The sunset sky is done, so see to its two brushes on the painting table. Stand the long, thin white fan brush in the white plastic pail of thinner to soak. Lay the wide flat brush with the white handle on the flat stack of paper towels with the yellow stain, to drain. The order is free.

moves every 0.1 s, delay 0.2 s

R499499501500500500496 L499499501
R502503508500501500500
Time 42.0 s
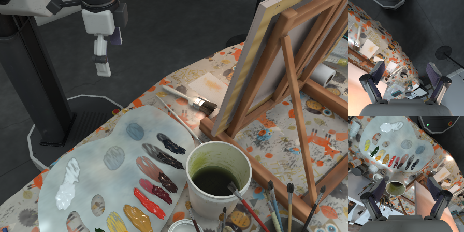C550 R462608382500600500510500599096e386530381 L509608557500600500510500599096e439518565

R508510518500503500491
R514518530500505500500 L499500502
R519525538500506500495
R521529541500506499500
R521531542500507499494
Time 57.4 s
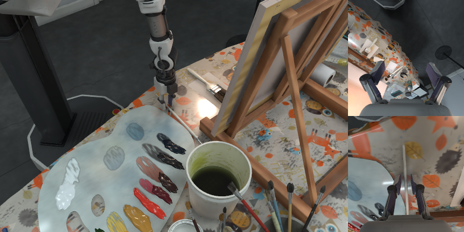C550 R489711443500600500582500558024e467581445 L509608557500600500510500599096e439518565

hold
hold
hold
R499492500
R499484500
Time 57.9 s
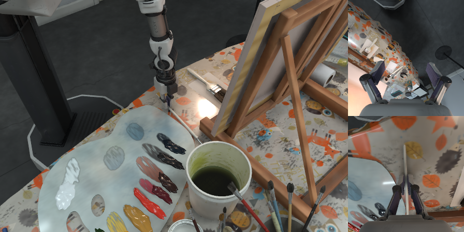C550 R489711443500600500582500558006e467580445 L509608557500600500510500599096e439518565

R499478500
R499478501
R499485501
R499493500
hold
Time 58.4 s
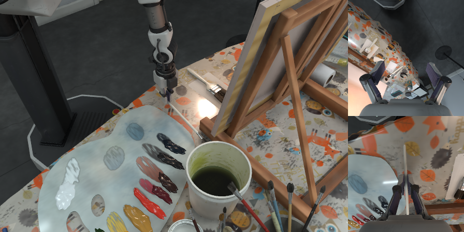C550 R489702444500600500582500558006e465573446 L509608557500600500510500599096e439518565

R500499500
hold
hold
hold
hold
hold
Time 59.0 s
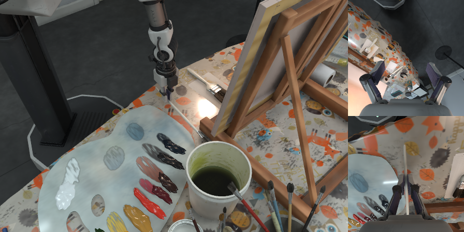C550 R489702444500600500582500558006e465572446 L509608557500600500510500599096e439518565

R493487495502503499500
R488473489505507499500
R484458484507510498500
R482452483509512498500
R483446483510512497500
R485445485510511497500
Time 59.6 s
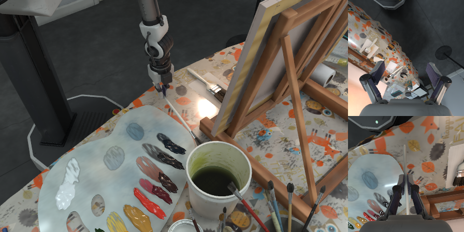C550 R484688438503600509588493547006e459558435 L509608557500600500510500599096e439518565

R488444486510509496500
R492444486510508495500
R496444484511507494500
R500444481511507494500
R505445477512506493500
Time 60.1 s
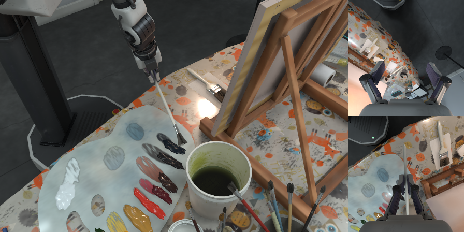C550 R479660430515596525593478530006e438537410 L509608557500600500510500599096e439518565

R510447474513506493500
R515452469515505492500
R520458464517505492500
R525467460518505492500
R528475458518506492500
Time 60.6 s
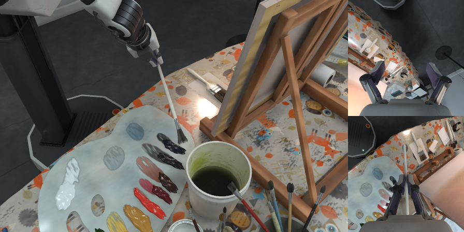C550 R485636416529584546591461514006e411537384 L509608557500600500510500599096e439518565

R529486458518506493500
R529493458518506493500
R528501459518506494500
R527507459518507494500
R524514462517507495500
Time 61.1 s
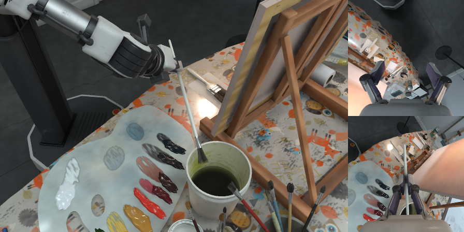C550 R498629398541565564587451493006e410548374 L509608557500600500510500599096e439518565

R521519466516507495500
R517522472515507496500
R513524477514506497500
R509525482512506498500
R506525487511505498500
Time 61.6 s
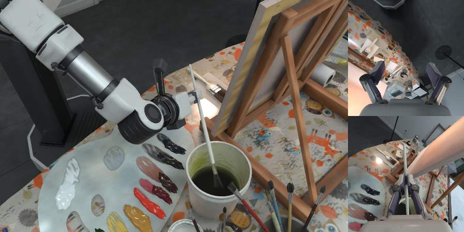C550 R509637380552541575582451470006e424566373 L509608557500600500510500599096e439518565

R503524491510505499500
R501524493508505499500
R500521496507504500500
R499517498505503500500
R499512500504502500500
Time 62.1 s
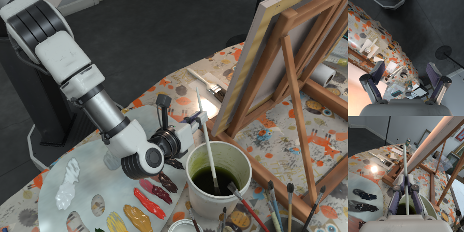C550 R512651374559526576578456455006e433587374 L509608557500600500510500599096e439518565

R498508501502502499500
R498504501
hold
hold
hold
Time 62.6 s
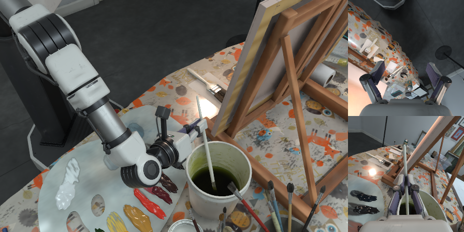C550 R512655373561523576576457451006e435592375 L509608557500600500510500599096e439518565

hold
hold
R499498502
hold
hold
R498498502
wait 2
R499498501500500500540
R499498501500500500540
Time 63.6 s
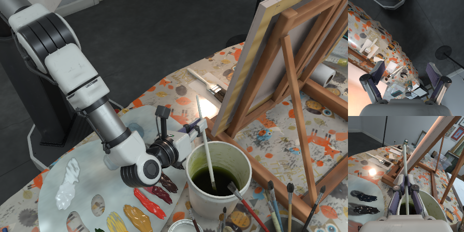C550 R512655374561523576576457451006e434592375 L509608557500600500510500599096e439518565

R499499502500500500538
hold
hold
hold
R493496496
R484493487
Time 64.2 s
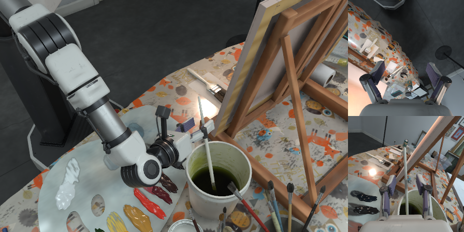C550 R512655374561523576576458451050e435592375 L509608557500600500510500599096e439518565

R472489480500500500519
R461485478
R456482484500500500532
R458482493
R464484502500499500516
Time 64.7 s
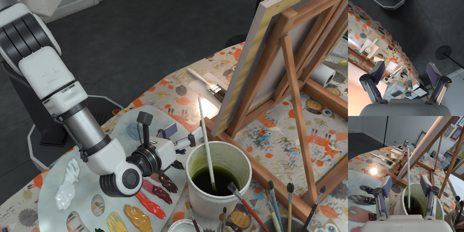C550 R499650365562523575576458451080e422586366 L509608557500600500510500599096e439518565

R472487507
R481491507
hold
hold
R499498502
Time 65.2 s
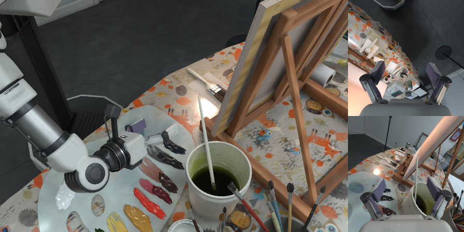C550 R487645366562523575576458451096e407580360 L509608557500600500510500599096e439518565

hold
hold
hold
hold
hold
hold
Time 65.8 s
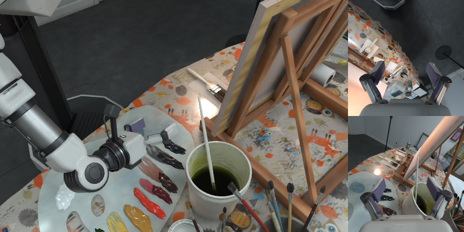C550 R487645366561523576576458451096e406580360 L509608557500600500510500599096e439518565

hold
hold
hold
hold
hold
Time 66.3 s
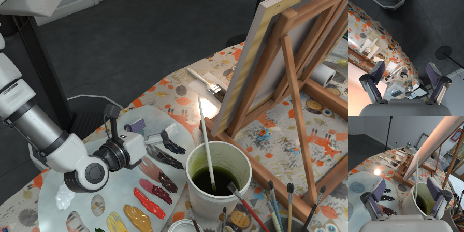C550 R487645366561523576576458451096e406580360 L509608557500600500510500599096e439518565

hold
hold
hold
hold
hold
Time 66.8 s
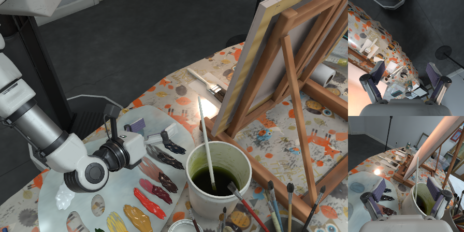C550 R487645366561523576576458451096e406580360 L509608557500600500510500599096e439518565

done
